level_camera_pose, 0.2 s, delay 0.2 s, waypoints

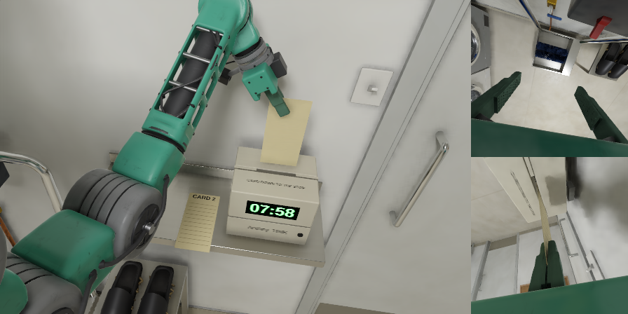R 141 414 601, 57 82 -5, 11 -2 99, 0. L -756 712 568, 0 100 0, 99 0 -11, 104. Base. Camera 735, 6 67 74, 100 -8 0
R535603400557582495511498599000 L311678392500600500599500489104 B500500500

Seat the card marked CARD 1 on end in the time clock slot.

R536605401557582495511499599000
